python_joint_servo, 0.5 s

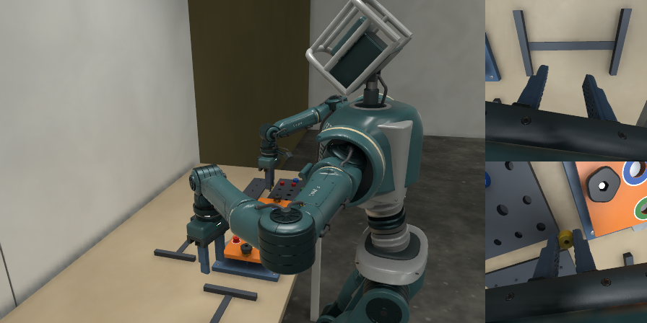R joints 83 59 -97 111 -97 79 -128, 419 -262 95, 0 1 -100, 0 100 1, 19. L joints 113 93 -114 131 -92 89 -148, 304 366 166, 0 0 -100, 12 99 0, 47. Torso joints 428. Base. Camera -129 1049 699, 42 -84 -34, -90 -44 -4
right.servo_j([1.457, 1.033, -1.691, 1.933, -1.700, 1.383, -2.231])
right.gripper.move(0.019)
left.servo_j([1.970, 1.615, -1.994, 2.289, -1.598, 1.559, -2.580])
left.gripper.move(0.047)
torso.move(0.428)
base.move(0.000, 0.000, 0.000)

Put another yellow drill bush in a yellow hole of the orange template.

right.servo_j([1.441, 0.718, -1.661, 1.941, -1.716, 1.443, -1.968])
right.gripper.move(0.008)
